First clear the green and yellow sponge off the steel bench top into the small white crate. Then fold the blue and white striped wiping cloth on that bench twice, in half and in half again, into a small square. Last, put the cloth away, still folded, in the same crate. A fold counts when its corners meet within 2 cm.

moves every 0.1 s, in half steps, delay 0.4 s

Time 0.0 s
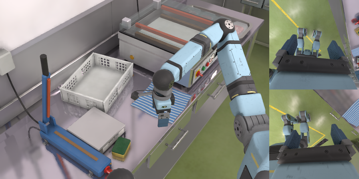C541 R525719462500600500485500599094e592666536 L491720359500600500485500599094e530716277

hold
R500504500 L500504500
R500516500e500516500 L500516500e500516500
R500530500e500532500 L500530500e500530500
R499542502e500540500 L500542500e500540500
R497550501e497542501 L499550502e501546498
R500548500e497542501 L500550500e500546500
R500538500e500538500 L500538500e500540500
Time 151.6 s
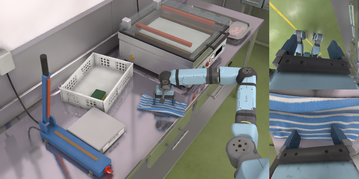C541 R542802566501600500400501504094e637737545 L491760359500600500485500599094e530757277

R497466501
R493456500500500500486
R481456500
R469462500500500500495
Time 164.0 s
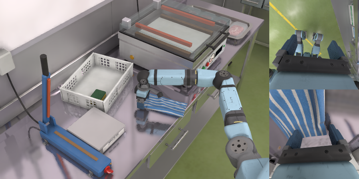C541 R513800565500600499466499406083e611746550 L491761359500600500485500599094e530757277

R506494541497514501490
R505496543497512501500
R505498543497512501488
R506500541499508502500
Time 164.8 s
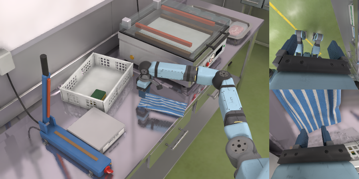C541 R515796578498600495451495413042e611746550 L491761359500600500485500599094e530756277

R503514518
R502516508
R501518503
R500512500
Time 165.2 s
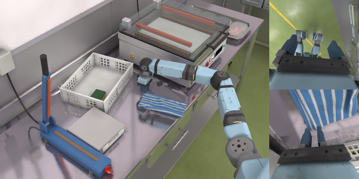C541 R515797587498600495449494414020e609747550 L491761359500600500485500599094e530756277

hold
hold
R506504494
R511508490
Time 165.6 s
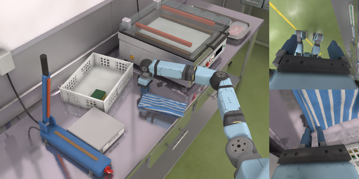C541 R516801589498600495449495414020e608747550 L491761359500600500485500599094e530756277

R509504493
hold
hold
hold
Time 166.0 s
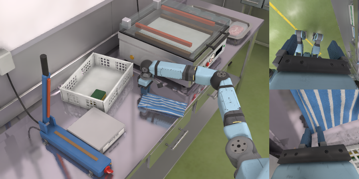C541 R517802588498600495449495414020e609747550 L491761359500600500485500599094e530756277

hold
R500502500
hold
R500502500
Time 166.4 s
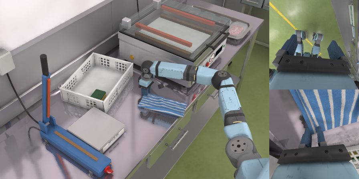C541 R517802587498600495449495414020e610746550 L491761359500600500485500599094e530756277

R500504500
hold
hold
hold
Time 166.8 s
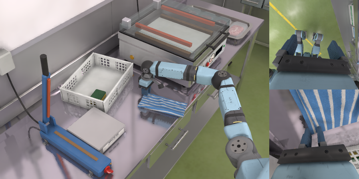C541 R517802587498600495449495414020e610746550 L491761359500600500485500599094e530756277

hold
R500498500
R500494500500500500495
R498494499
